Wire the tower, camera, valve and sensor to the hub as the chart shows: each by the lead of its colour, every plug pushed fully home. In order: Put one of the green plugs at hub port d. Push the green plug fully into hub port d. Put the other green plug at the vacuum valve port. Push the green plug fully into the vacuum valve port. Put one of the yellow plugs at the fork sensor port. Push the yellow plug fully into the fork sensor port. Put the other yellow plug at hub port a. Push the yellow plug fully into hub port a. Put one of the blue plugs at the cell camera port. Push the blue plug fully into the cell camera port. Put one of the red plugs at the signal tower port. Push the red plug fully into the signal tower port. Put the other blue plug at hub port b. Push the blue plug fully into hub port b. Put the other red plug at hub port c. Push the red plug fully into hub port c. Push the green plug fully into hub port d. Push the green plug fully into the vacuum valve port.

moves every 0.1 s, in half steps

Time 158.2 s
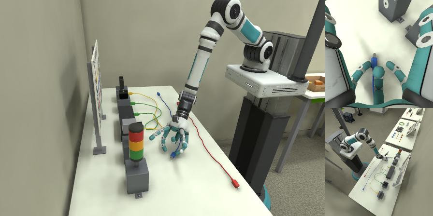C527 R515642427472571435469557576100t500375622i611464630m516523647r512483593l473491647e566504489

R494496505
R494494505
R496494504
R496496504
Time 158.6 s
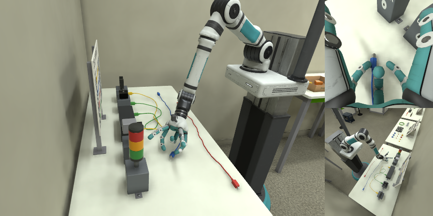C527 R514642427472571435469557576100t500375622i611464630m516523647r512483593l473491647e566503489

R496496504
R496496504
Rl500501500
R498498502
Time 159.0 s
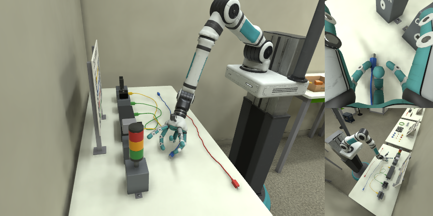C527 R513641428472571435469557576100t500375622i611464630m516523647r512483593l473491647e565503490

hold
hold
hold
R500496504l500501500
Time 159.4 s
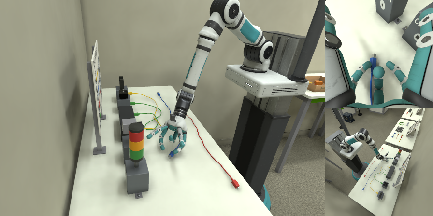C527 R513641428472571435469557576100t500375622i611464630m516523647r512483593l473491647e565503490

R496496504
R494496505
R494498505
R494498505l501501500
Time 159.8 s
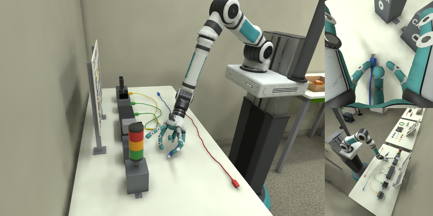C527 R511641428472571435469557576100t500375622i611464630m516523647r512483593l473491647e565503490

R494498505
R494498505
R496498504l499501500
R496498504l498500500
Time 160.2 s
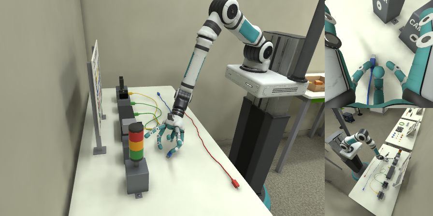C527 R510641429472571435469557576100t500375622i611464630m516523647r512483593l474492646e564504491

R496498504l497500500
R498498504l498499500
hold
Rl500499501
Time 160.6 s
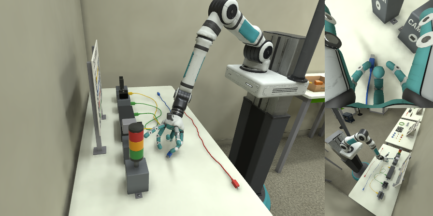C527 R509641429472571435469557576100t500375622i611464630m516523647r512483593l472491646e564504491

Rl501500501
hold
Rl502501500
R502496502l501502500
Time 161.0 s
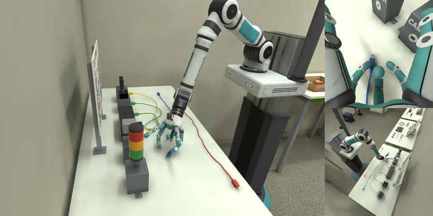C527 R510641429472571435469557576100t500375622i611464630m516523647r512483593l474491647e564504491

hold
R504494502l499500500
R506496501
hold
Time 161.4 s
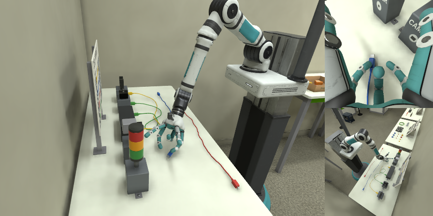C527 R510641429472571435469557576100t500375622i611464630m516523647r512483593l473491647e565503491

hold
Rl499500499
Rt500513512
Rt500521517
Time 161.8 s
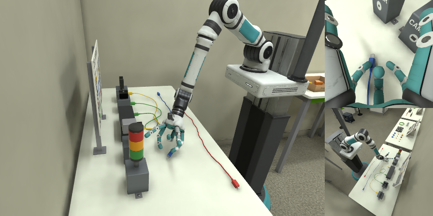C527 R510641429472571435469557576096t500381628i611464630m516523647r512483593l473491646e565503491

Rt500523517
Rt500523514l500500501
Rt500524511
Rt500525509
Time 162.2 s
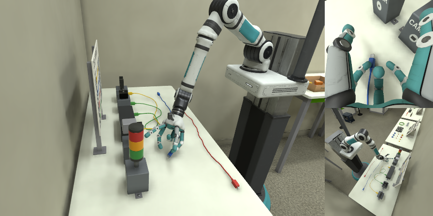C527 R510641429472571435469557576076t500411647i611464630m516523647r512483593l473491647e565503491

Rt500526507
Rt500526504
Rt500526502
Rt500526500
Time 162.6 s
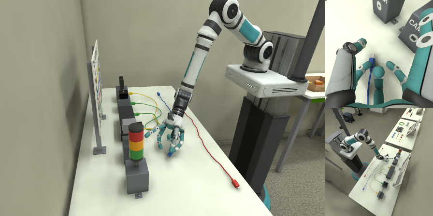C527 R510641429472571435469557576054t500444652i611464630m516523647r512483593l473491647e565503491

Rt500523498
Rt500521498
Rt500518497
R502496500t500516497
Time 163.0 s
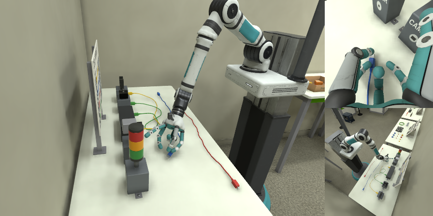C527 R510641429472571435469557576036t500470650i611464630m516523647r512483593l473491647e565503491

R506494499500498498500t500516496
R508490497499498494500t500515495
R508490497501498488500t500510495
R508492499502496484500t500505497
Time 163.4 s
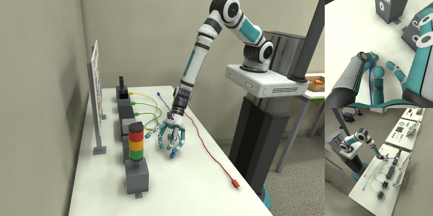C527 R512639428477573435471559576025t500487644i611464630m516523647r512483593l473491647e565502491

R508494499504496483500t500502498
R508494499508496485500t500502498
R508496497510496485500t500502498
R508498497511496487500t500502498
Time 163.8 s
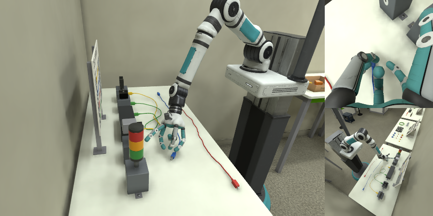C527 R513639427488578439475557578024t500489642i611464630m516523647r512483593l473491647e565502492

R508500499513496488500t500501498
R508498499515498490500t500501499
R510496497515498492500
R510496497515498494500
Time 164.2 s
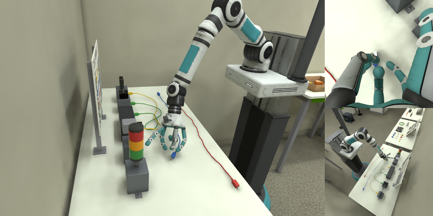C527 R515639426494585448477550584023t500490641i611464630m516523647r512483593l473491647e567501490

R510498497518500496500
R510498497518500498500
R512500497518500500500
R514500498518500502500
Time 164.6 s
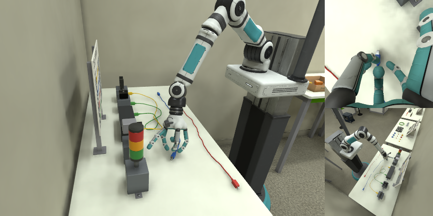C527 R517640426496591460478538590023t500490641i611464630m516523647r512483593l473491647e569501487

R514500496516500502500
R512500497517502504500
R514504498517502506500
R516502498515500506500
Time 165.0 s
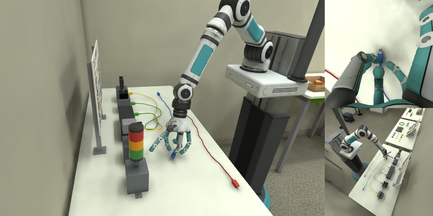C527 R520641425492595471477526594023t500490641i611464630m516523647r512483593l473491647e573500483

R516504498511500505500
R514502498509500505500
R510502501
hold
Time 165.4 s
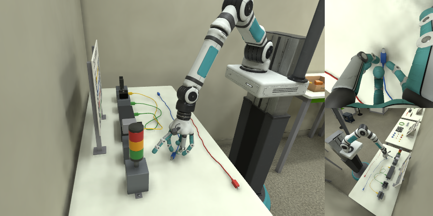C527 R522642424490597476477521595023t500490641i611464630m516523647r512483593l473491647e575500481

hold
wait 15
Rt500493501
hold
Rt500495500
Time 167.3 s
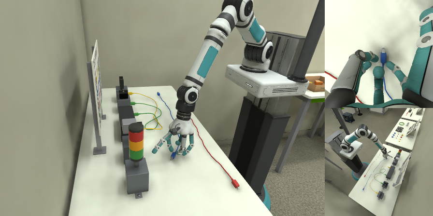C527 R522642424490597476477521595027t500484641i611464630m516523647r512483593l473491647e575500481

Rt500499499
hold
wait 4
R498498500510494497500
R496498498517486492500
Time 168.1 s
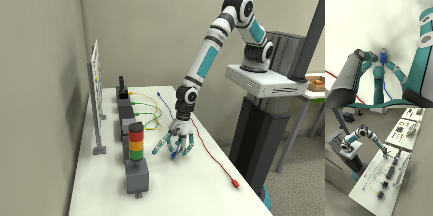C527 R521642424492598480474517595027t500484640i611464630m516523647r512483593l473491647e575501480

R494500499523480491500
R494504499525478493500
R496506498527478493500
R498508500527482493500
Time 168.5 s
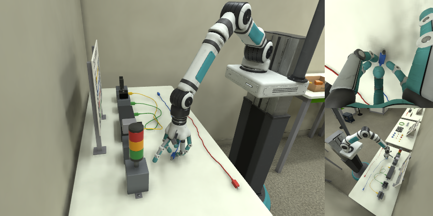C527 R520643424500600499460501591027t500484640i611464630m516523647r512483593l473491647e573507476

R498508500524488495500
R498508500520494498500
R500508502514496498500
R500506502
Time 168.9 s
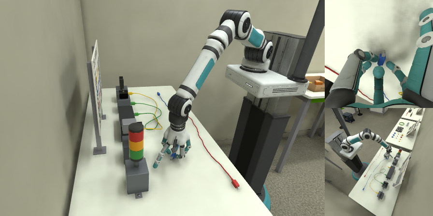C527 R520645424502599512455490589027t500484640i611464630m516523647r512483593l473491647e572515472

R500504502502500500500
R498500504
hold
R498498504
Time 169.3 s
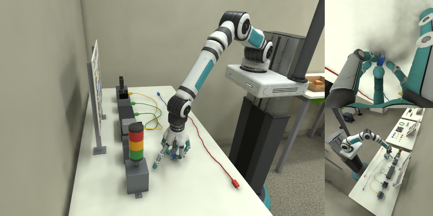C527 R519646425502599512455490589027t500484640i611464630m516523647r512483593l473491647e572516471

R498496502
R498496504
R498494504
R496494504
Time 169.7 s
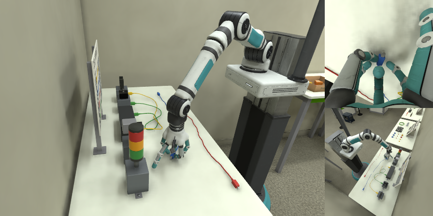C527 R519645425502599512455490589027t500484640i611464630m516523647r512483593l473491647e572516472

R496494504
R498494504
R498494504498500500500
R496494504496500500500
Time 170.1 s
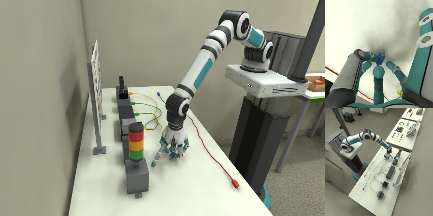C527 R518645425502599511455491589027t500484640i611464630m516523647r512483593l473491647e572515472

R494494505492500501500
R496496504492500503500
hold
R500498504498500500500
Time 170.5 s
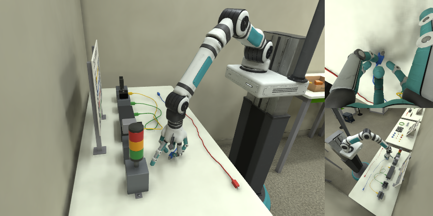C527 R517644426501600507455494589027t500484640i611464630m516523647r512483593l473491647e571513474

hold
hold
hold
R506498503504498500500
R508498503508494499500
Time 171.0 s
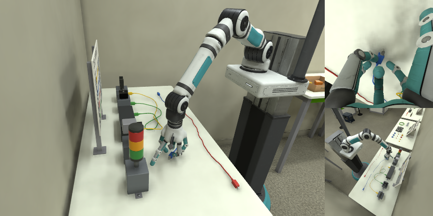C527 R517644426501600508455493589027t500484640i611464630m516523647r512483593l473491647e571514474

R511502505508496499500
R509504507508498499500
R507504507508500499500
R505504507506500499500
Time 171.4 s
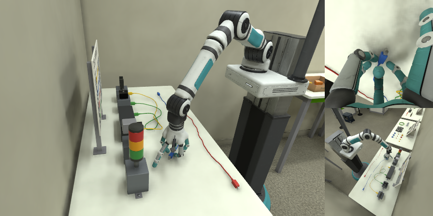C527 R519646427502599514453488588027t500484640i611464630m516523647r512483593l473491647e572515472

R503502508
R501500506
R498498504
R496498504
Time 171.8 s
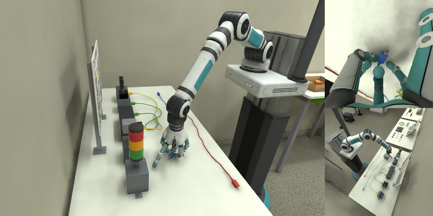C527 R519646428502599515453487587027t500484640i611464630m516523647r512483593l473491647e572516472

hold
hold
R500496504
R498496504
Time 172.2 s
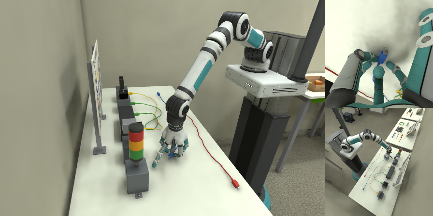C527 R518646428502599515453487587027t500484640i611464630m516523647r512483593l473491647e571516472

R498494504
R498494502
R498494502
R498494504
